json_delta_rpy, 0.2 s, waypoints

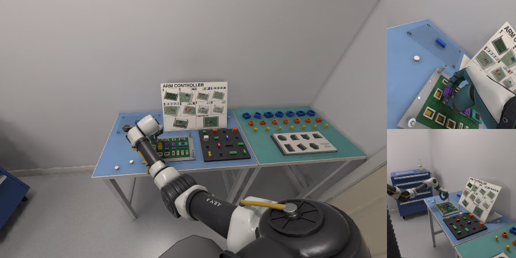R 664 -226 75, -1 0 -100, 88 -48 -1, 21, tips 15 28 124, 24 64 125, 6 64 125, -11 42 56, -22 42 51. Base. Head -36 40. Camera 88 -52 687, 58 -45 -68, -59 -81 3

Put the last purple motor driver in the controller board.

{"arm": {"position": {"x": 5.9, "y": 8.1, "z": -22.0}, "rotation": {"roll": -0.4, "pitch": -0.5, "yaw": -0.6}, "grip": 0.06, "thumb": {"thumb_x": 2.7, "thumb_y": 29.0, "thumb_z": -11.1}, "index": {"index_x": -2.4, "index_y": -14.9, "index_z": -5.1}, "middle": {"middle_x": -0.5, "middle_y": -13.2, "middle_z": -6.2}, "ring": {"ring_x": 0.7, "ring_y": -0.5, "ring_z": 0.6}, "little": {"little_x": 1.2, "little_y": -1.8, "little_z": 1.2}}, "base": {"forward": -0.4, "left": -0.2, "turn_left": 0.1}}
